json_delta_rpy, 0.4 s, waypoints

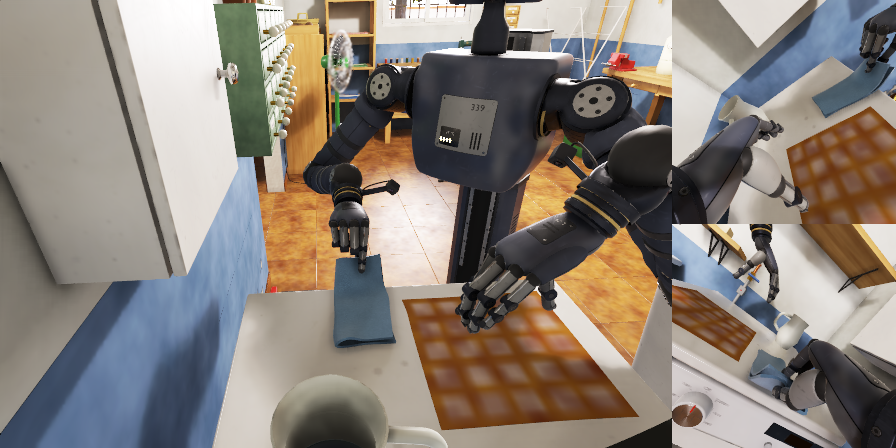R 445 -23 893, 42 41 -81, 59 56 58, 0, tips 15 34 125, 17 52 126, 6 44 64, -9 40 58, -21 41 52. L 498 260 986, 4 -3 -100, -79 62 -5, 96, tips 15 12 123, 21 -106 124, 4 -106 125, -13 -107 122, -28 -104 102. Camera 923 362 1321, -64 -60 -48, -67 74 -2

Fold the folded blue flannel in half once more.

{"right": {"position": {"x": 15.5, "y": 15.7, "z": 25.2}, "rotation": {"roll": -10.5, "pitch": 10.5, "yaw": -1.0}, "thumb": {"thumb_x": 1.5, "thumb_y": 21.4, "thumb_z": -7.7}, "index": {"index_x": 3.9, "index_y": -20.5, "index_z": -9.0}, "middle": {"middle_x": 0.0, "middle_y": -0.1, "middle_z": -0.1}, "ring": {"ring_x": 0.0, "ring_y": 0.4, "ring_z": -0.4}, "little": {"little_x": 0.2, "little_y": 0.3, "little_z": -0.7}}, "left": {"position": {"x": 0.2, "y": 0.2, "z": 0.2}}}
